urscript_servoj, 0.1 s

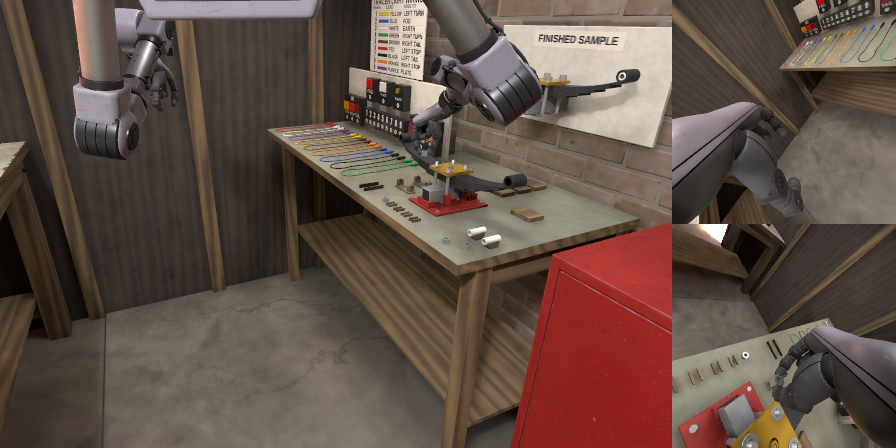R joints -7 40 105 61 -61 -49, 441 -395 1023, 14 -8 -99, 63 78 2, 3, tips 14 33 124, 22 59 125, 5 44 63, -12 41 56, -27 39 52. L joints 1 10 129 8 -92 6, 441 299 1143, 0 0 -100, -100 1 0, 38, tips 15 -10 115, 24 -82 117, 5 -43 74, -11 -40 66, -27 -38 59. Torso joints 758. Base. Camera -770 -140 1353, 91 -1 -41, -1 -100 -1
servoj([-0.1139, 0.6958, 1.8322, 1.0590, -1.0725, -0.8510]) # right
rq_move(246) # right
set_thumb([0.014, 0.033, 0.124]) # right
set_index([0.022, 0.059, 0.125]) # right
set_middle([0.005, 0.044, 0.063]) # right
set_ring([-0.012, 0.041, 0.056]) # right
set_little([-0.027, 0.039, 0.052]) # right
servoj([0.0130, 0.1749, 2.2559, 0.1445, -1.6137, 0.1049]) # left
rq_move(154) # left
set_thumb([0.015, -0.010, 0.115]) # left
set_index([0.024, -0.082, 0.117]) # left
set_middle([0.005, -0.043, 0.074]) # left
set_ring([-0.011, -0.040, 0.066]) # left
set_little([-0.027, -0.038, 0.059]) # left
set_torso([0.758])
set_base([0.000, 0.000, 0.0000])

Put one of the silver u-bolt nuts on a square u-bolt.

servoj([0.0791, 0.7179, 1.5958, 1.3074, -1.3055, -1.3035]) # right
rq_move(255) # right
set_thumb([0.018, 0.045, 0.120]) # right
set_index([0.021, 0.047, 0.121]) # right
set_middle([0.005, 0.045, 0.063]) # right
set_ring([-0.012, 0.042, 0.056]) # right
set_little([-0.027, 0.040, 0.051]) # right
servoj([0.0144, 0.1752, 2.2552, 0.1446, -1.6143, 0.1048]) # left
rq_move(155) # left
set_thumb([0.016, -0.010, 0.115]) # left
set_base([0.000, 0.000, -0.0002])
